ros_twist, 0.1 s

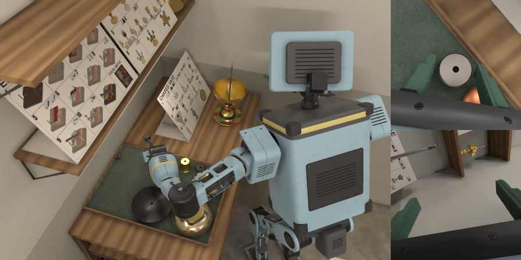R 477 -34 341, 62 70 34, -23 -25 94, 110. L 386 601 50, 63 4 -77, 6 -100 0, 56. Base. Camera -591 700 1274, 64 -21 -74, -32 -95 -1

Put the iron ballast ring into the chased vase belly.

right_twist: {linear: {x: 0.000, y: 0.000, z: 0.000}, angular: {x: 0.00, y: 0.00, z: 0.00}}
right_gripper: {position: 0.110}
left_twist: {linear: {x: 0.000, y: 0.000, z: 0.000}, angular: {x: 0.00, y: 0.00, z: 0.00}}
left_gripper: {position: 0.038}
cmd_vel: {linear: {x: 0.000, y: 0.000}, angular: {z: 0.00}}
